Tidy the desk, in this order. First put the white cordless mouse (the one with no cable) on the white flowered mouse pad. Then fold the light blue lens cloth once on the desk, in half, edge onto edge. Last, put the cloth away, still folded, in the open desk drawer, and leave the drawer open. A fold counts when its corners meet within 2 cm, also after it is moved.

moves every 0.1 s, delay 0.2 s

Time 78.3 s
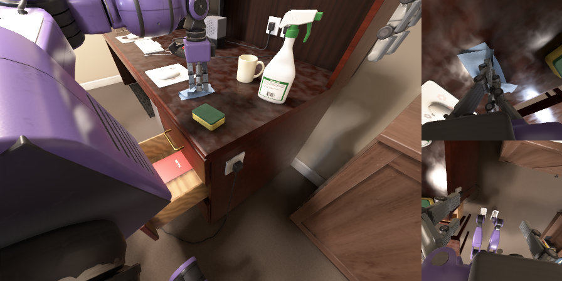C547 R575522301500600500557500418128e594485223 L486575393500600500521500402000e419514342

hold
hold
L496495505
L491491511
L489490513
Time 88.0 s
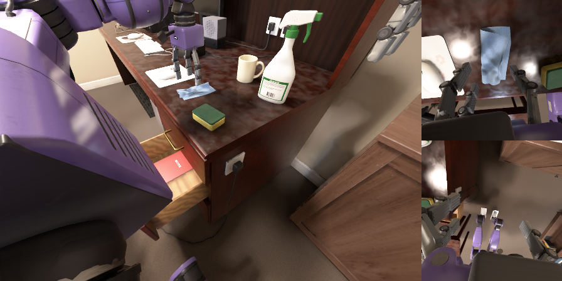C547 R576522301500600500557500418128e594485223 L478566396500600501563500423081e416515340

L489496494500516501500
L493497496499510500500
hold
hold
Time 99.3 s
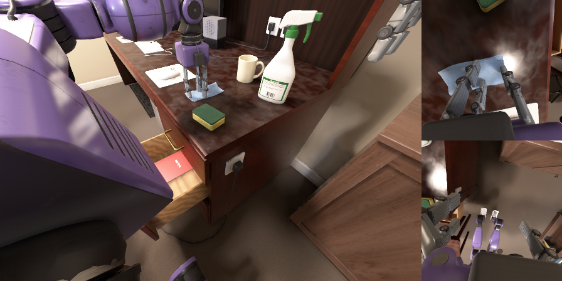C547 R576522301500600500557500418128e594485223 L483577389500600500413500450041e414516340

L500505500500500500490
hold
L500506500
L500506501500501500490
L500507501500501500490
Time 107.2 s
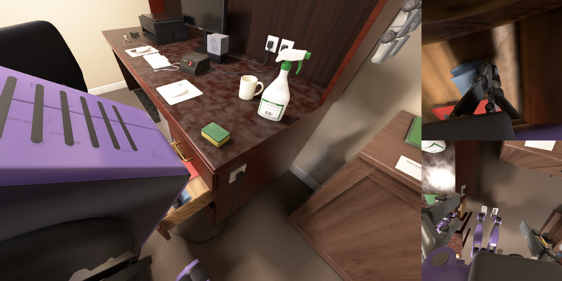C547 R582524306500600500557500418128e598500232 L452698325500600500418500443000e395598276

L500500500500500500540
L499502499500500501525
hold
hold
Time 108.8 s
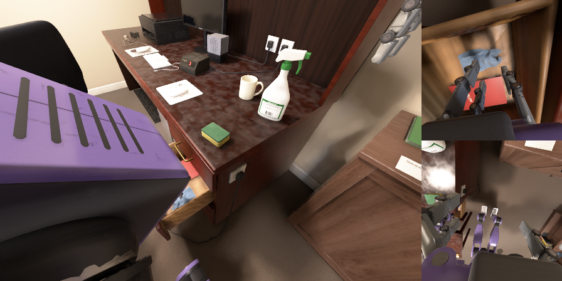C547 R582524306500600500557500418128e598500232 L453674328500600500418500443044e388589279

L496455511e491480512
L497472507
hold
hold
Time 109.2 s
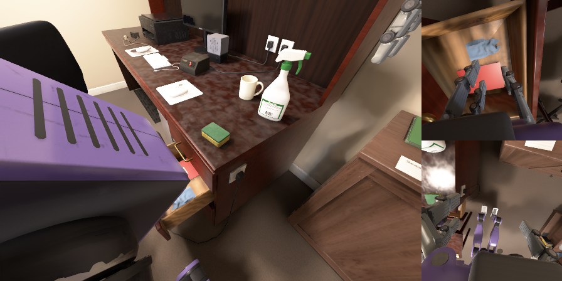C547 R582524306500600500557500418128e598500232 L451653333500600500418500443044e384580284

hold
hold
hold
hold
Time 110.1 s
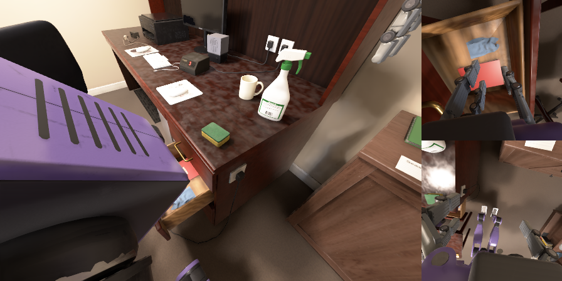C547 R582524306500600500557500418128e598500232 L451650334500600500418500443044e383579285

done
